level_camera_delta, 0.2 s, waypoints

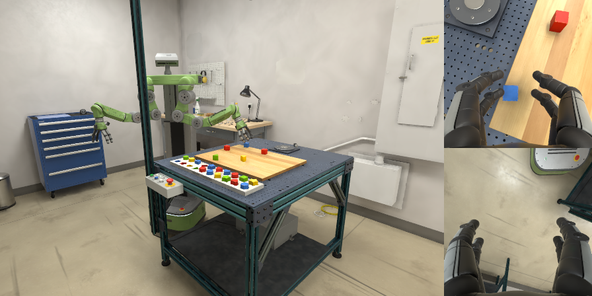R -936 434 1912, 0 100 0, 94 0 -35, 126, tips 18 -74 147, 18 74 147, -18 74 147, -18 -74 147. L 195 430 1908, 44 87 -24, -48 0 -88, 48, tips 19 32 146, 18 -32 146, -18 -33 147, -18 33 146. Base. Camera 523, 0 25 97, 100 1 0

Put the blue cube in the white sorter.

R500500500 L502506510500500500499i500500500m500500499r500501499 B500500500
